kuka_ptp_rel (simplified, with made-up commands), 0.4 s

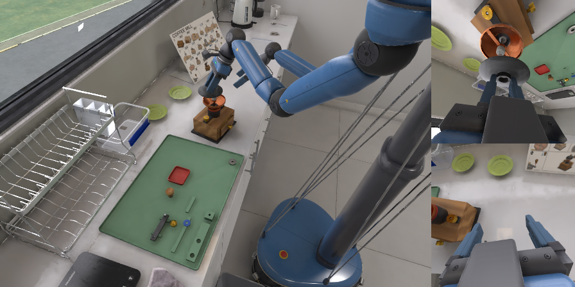R joints 6 8 95 19 -67 -29, 621 -206 1002, 61 24 -75, 36 -93 0, 94. L joints -27 32 83 -26 -104 -117, 623 49 1100, 32 32 -89, -71 70 0, 29. Torso joints 822. Base. Camera 91 845 1737, 37 -59 -71, -84 -54 1

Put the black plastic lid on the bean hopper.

R: PTP_REL {A1 -0.01, A2 -0.04, A3 0.07, A4 -0.01, A5 -0.02, A6 0.02}
L: PTP_REL {A1 -2.24, A2 0.58, A3 -3.64, A4 -0.13, A5 1.86, A6 3.29}
L: GRIP(0.6)
